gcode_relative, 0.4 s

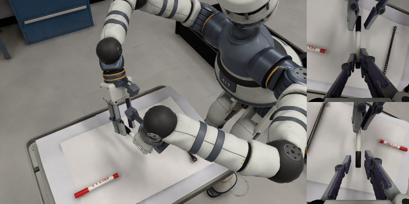R 504 18 871, 8 44 -90, 94 26 21, 33. L 487 110 874, -4 -40 -92, -95 -27 16, 12. Camera 673 486 1512, -33 -59 -74, -87 50 -1

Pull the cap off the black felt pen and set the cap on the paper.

T1 G91 G1 X-0.5 Y1.9 Z-0.1 A0.0 B0.0 C0.0 S7.2
T2 G91 G1 X0.0 Y0.0 Z0.0 A0.0 B0.0 C0.0 S9.3
